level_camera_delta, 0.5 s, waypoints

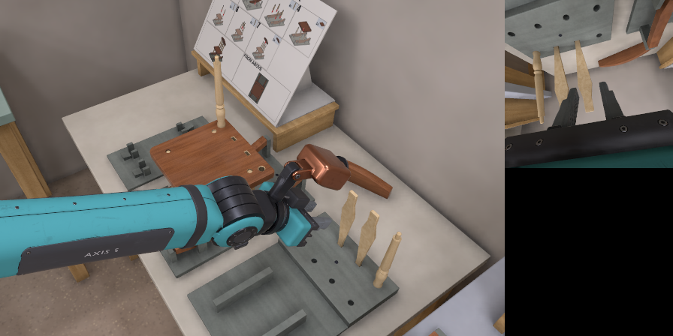R 117 651 488, 67 61 43, -54 0 84, 34. Base. Camera 1514, 0 73 68, 100 0 0

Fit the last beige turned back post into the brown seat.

R597540425500510500500 B500500500
